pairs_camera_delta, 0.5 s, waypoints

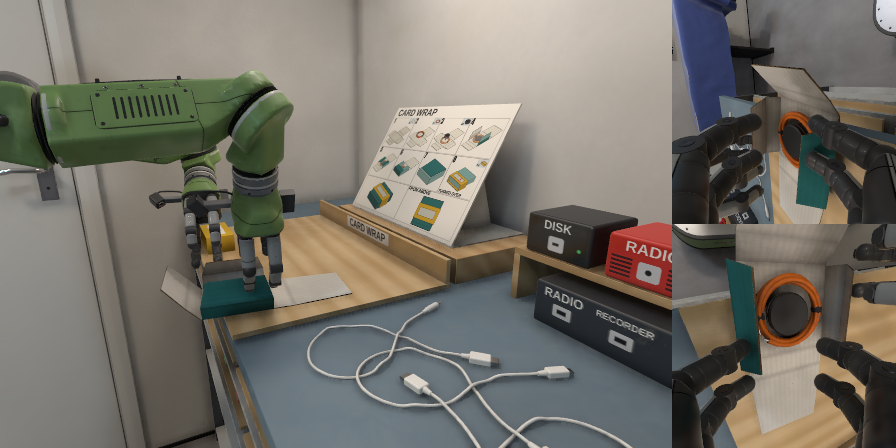R -121 64 636, -10 78 62, -27 -62 74, 56, tips 19 -36 147, 18 36 147, -18 36 147, -18 -35 146. L -223 45 694, 25 77 -59, -16 63 76, 40, tips 19 28 147, 18 -28 147, -18 -28 147, -18 28 146. Base. Camera 308, -3 -96 -27

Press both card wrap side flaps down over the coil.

R: position x=-8 y=+3 z=+28 rotation rx=-6.9 ry=+0.3 rz=-2.1 grip=+1 thumb thumb_x=+0 thumb_y=+0 thumb_z=+0 index index_x=+0 index_y=+0 index_z=+0 middle middle_x=+0 middle_y=+0 middle_z=+0 ring ring_x=+0 ring_y=+0 ring_z=+0 | L: position x=+8 y=+14 z=-23 rotation rx=+2.2 ry=-0.2 rz=+0.7 grip=+1 thumb thumb_x=+0 thumb_y=+0 thumb_z=+0 index index_x=+0 index_y=+0 index_z=+0 middle middle_x=+0 middle_y=+0 middle_z=+0 ring ring_x=+0 ring_y=+0 ring_z=+0 | base forward=+0 left=+0 turn_left=+0.0
